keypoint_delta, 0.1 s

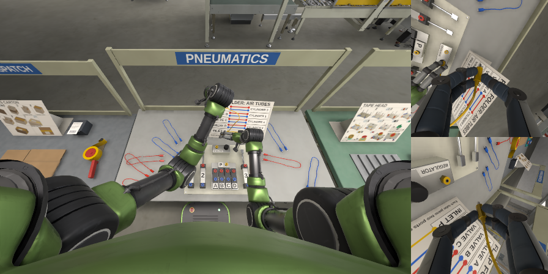R 108 748 436, -75 53 41, -61 -78 -11, 3, tips 0 -9 144, 12 13 146, -12 10 145. L 21 575 512, -6 97 23, -36 -23 90, 4, tips 0 10 144, 12 -12 145, -12 -12 145. Base. Head 0 60. Camera 937, 0 87 50, 100 0 0

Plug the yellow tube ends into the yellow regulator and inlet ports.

R554500475474473486485476491t500513494i500483492m500491496 L518527529494512417495499426t500487494i500512495m500512495 B500500500
